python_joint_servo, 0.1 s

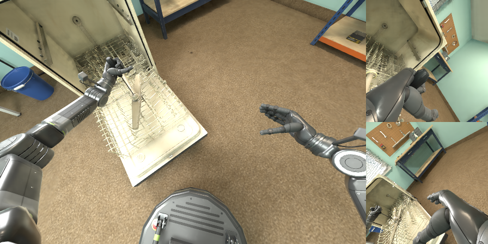R joints 24 43 -4 113 92 -36 37, 561 -191 375, 10 97 -24, 98 -14 -15, 96, tips 15 -12 123, 21 106 124, 4 106 125, -13 107 122, -28 104 102. L joints 75 58 -64 62 50 28 109, 774 424 414, 65 -76 -1, -76 -64 -10, 22, tips 14 0 123, 20 -38 66, 4 -37 66, -9 -31 65, -18 -29 68. Torso joints 6. Camera 327 18 801, 39 17 -91, 18 -98 -11
right.servo_j([0.414, 0.759, -0.064, 1.964, 1.608, -0.626, 0.645])
right.gripper.move(0.096)
right.move_thumb(0.015, -0.012, 0.123)
right.move_index(0.021, 0.106, 0.124)
right.move_middle(0.004, 0.106, 0.125)
right.move_ring(-0.013, 0.107, 0.122)
right.move_little(-0.028, 0.104, 0.102)
left.servo_j([1.312, 1.014, -1.111, 1.079, 0.876, 0.489, 1.903])
left.gripper.move(0.022)
left.move_thumb(0.014, 0.000, 0.123)
left.move_index(0.020, -0.038, 0.066)
left.move_middle(0.004, -0.037, 0.066)
left.move_ring(-0.009, -0.031, 0.065)
left.move_little(-0.018, -0.029, 0.068)
torso.move(0.006)

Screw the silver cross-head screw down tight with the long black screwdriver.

right.servo_j([0.413, 0.761, -0.062, 1.968, 1.607, -0.626, 0.649])
left.servo_j([1.322, 1.020, -1.118, 1.079, 0.867, 0.495, 1.923])
left.gripper.move(0.024)
left.move_thumb(0.013, 0.000, 0.124)
left.move_index(0.019, -0.040, 0.061)
left.move_middle(0.004, -0.038, 0.059)
left.move_ring(-0.009, -0.031, 0.064)
left.move_little(-0.016, -0.030, 0.068)
